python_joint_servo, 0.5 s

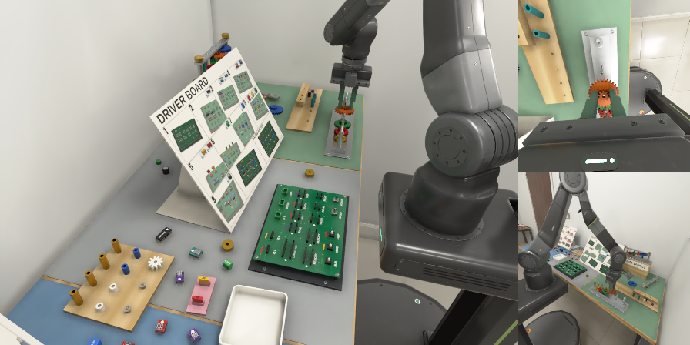R joints 52 39 96 0 44 38, 286 -395 887, 0 0 -100, -100 0 0, 22. Torso joints 460. Camera 305 602 1372, 20 -76 -62, -97 -26 1
arm.servo_j([0.907, 0.688, 1.683, 0.004, 0.772, 0.660])
arm.gripper.move(0.022)
torso.move(0.460)

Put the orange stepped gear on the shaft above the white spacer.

arm.servo_j([0.906, 0.713, 1.690, 0.004, 0.738, 0.661])
arm.gripper.move(0.000)
